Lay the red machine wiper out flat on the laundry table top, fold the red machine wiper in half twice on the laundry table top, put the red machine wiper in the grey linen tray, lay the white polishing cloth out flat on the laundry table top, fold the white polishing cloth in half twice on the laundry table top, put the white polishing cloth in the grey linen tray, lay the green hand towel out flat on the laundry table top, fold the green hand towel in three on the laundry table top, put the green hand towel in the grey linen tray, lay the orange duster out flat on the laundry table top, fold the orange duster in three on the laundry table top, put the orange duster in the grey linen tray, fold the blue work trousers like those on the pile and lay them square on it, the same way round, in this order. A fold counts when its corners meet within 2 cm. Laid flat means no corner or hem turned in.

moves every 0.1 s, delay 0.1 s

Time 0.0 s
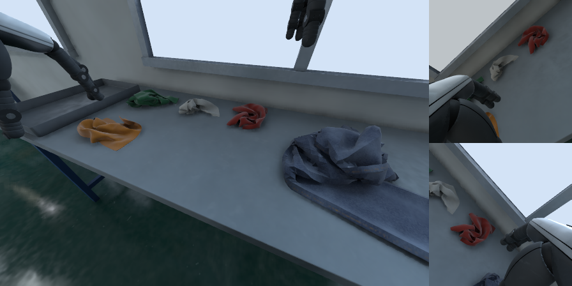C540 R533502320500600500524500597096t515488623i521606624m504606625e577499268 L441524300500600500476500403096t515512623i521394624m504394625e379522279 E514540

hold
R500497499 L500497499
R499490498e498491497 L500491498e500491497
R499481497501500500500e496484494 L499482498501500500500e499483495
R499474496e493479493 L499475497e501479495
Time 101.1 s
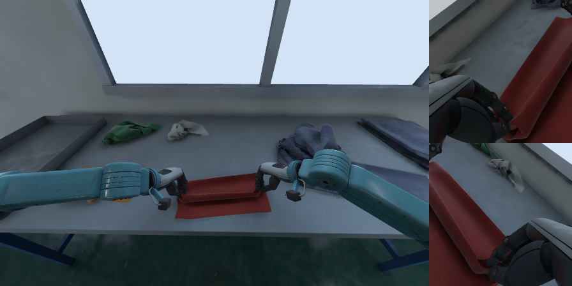C540 R541608319487599494456500590000t515544622i523554625m504552624e617577260 L471608315513599496470500405000t514452621i524445625m504450622e385556275 E500540

Rt501494501i498502499m500507501 L500501498t502510502i497498500m500492502
R500502498t501484502i499511500m500514502 L499501498t502521503i498489500m500485502
R500501498t501489502i499505500m500507502 L499501498t502514503i499496500m500492502
R500501498t500488502i500509501m500508501 L500501497t501513501i499491500m500490501
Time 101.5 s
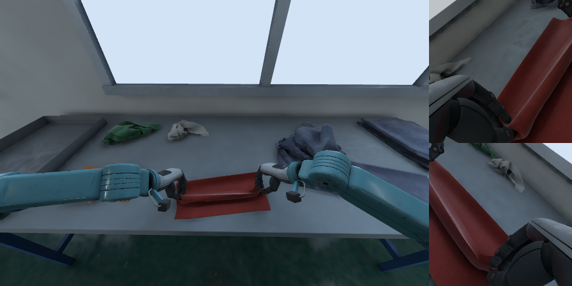C540 R541609319487599494456500590015t515533624i521562625m504563625e617577259 L470609314513599496470500405015t515468624i521438625m504438625e385556275 E500540

R502501495500499501500t500489500i500510500m500509500 L500501495500501499500t500511500i500490500m500490501
R504501491499498502500m500509500 L499501491499502497500m500490500
R505500488498498503500 L498501487498502496500
R504501487497498504500 L497501487498502495500m500498500e490497489
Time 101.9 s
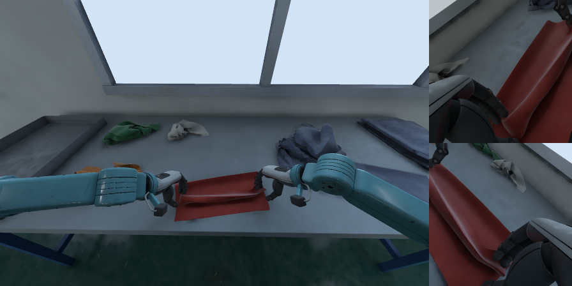C540 R542609315484598492454500589034t515522624i521572625m504572626e620575256 L470609310516598494468500405035t515478624i521428625m504428625e383557272 E500540

R506498490498498504500 L495498490499503496500
R511492495499497502500 L490492493500503498500
R514487498 L487488495500502499500
R514486499500498500500 L486487496500502500500
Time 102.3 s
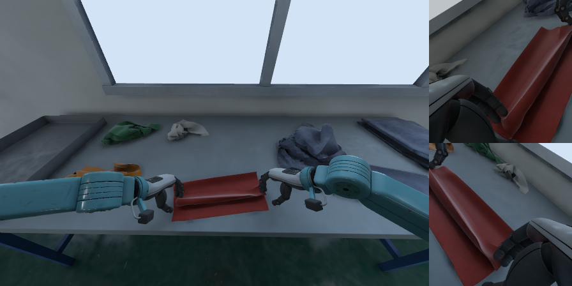C540 R546606312482598490451500587035t515522624i521572625m504572626e624571252 L467606307520598493465500406037t515479624i521427625m504427625e378553267 E500540

R512483500500497499500 L486483498500503501500
R511476502501497498500 L487476499500503503500
R511470504502498496500 L488470501501502504500
R511468504502498496500 L488467501502502505500
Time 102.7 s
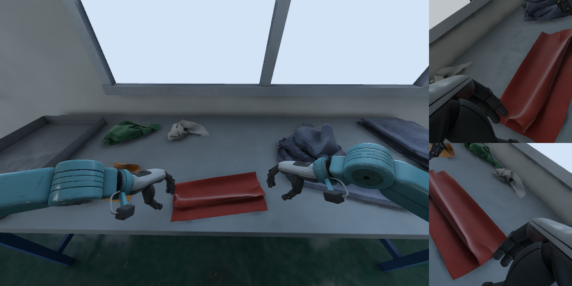C540 R551598313484598490448500586035t515522624i521572625m504572626e626566251 L462598306517598493461500408037t515479624i521428625m504427625e375549263 E500540

R509475503502498497500 L491474501501502504500
R505488501 L496487501
L499497501
R500500500
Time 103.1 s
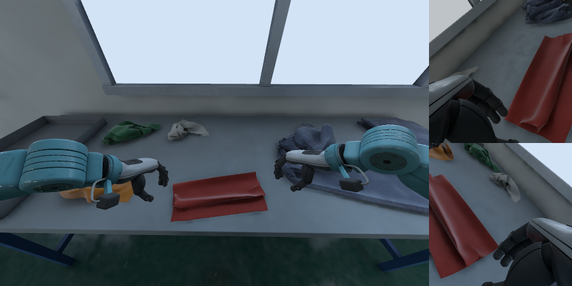C540 R554590314487599493447500585036t515522624i521572625m504572626e627562253 L458590306513599494460499409037t515479624i521428625m504427625e373544261 E500540

hold
R497501500500499499500t500502500i500498500m500497499 L502501501501501500500t500497500i500502500m500503500
R485506504501497498500t500503500m500498500 L509507505502505501500i500501500m500501500
R472512507503494497500t501509499i500494499m500497499 L516514510503509503500t501489498i500506499m500503499
R465515509504492497500t500503500i500496500m500496500 L519517513503511504500t500496500i500504500m500504500e515505522
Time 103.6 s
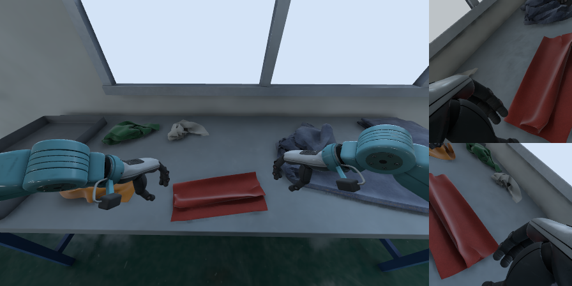C540 R551591314489599493445500584032t515523624i521571625m504570625e625564255 L460591307512599495457501410033t515477624i521429625m504429625e374545263 E500540

R464516508504491497500t500505500i500494500m500493500 L520516513503511504500t500495500i500506500m500507500e516504522
R465516507504491497500t499501501i500497501 L519516512503511503500t500499501i500508501m500509501
R465517507504491497500t500502500i500496500m500495500 L518517512503512503500t500497500i500504500m500505500
R465517509504491497500t500503500i500495500m500495500 L519515513504512503500t500497500i500505500m500505500
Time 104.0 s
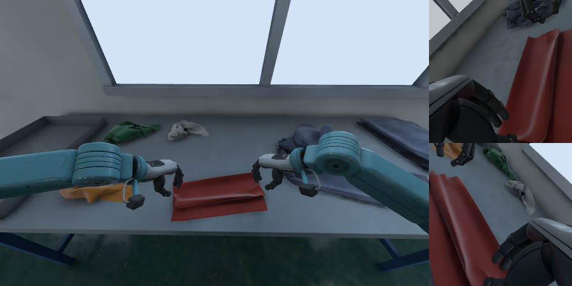C540 R535599318495600498434498575020t515529624i521564626m504564625e612575268 L469600314505600498441501419018t515470624i521437626m504437626e382549274 E500540

R467516508504492497500t500504500i500495500m500495500 L519514512504511503500t500496500i500505500m500506500
R479510505502495498500i500495500m500495500 L513509508
Rt500504500i500495500m500496500 L505503503501502501500t500496500i500504500m500504500
Rt500504500m500497500 Lt500496500i500503500
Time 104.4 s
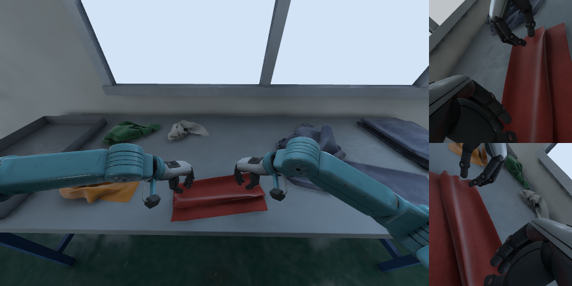C540 R525604321499600501427498568011t515532624i521559626m504558625e605578273 L475604318502600501432502427010t516467624i521442626m504443626e387551279 E500540

Rt500504500 Lt500496500
Rt500501500i500498500 Lt500497499i500503499m500501499
R500502500t500505498i500495498m500498499 L500502500t499500500i500501500
R500506500t499500500i500499500m500499500 L499506500t499499500i500499500m500499500
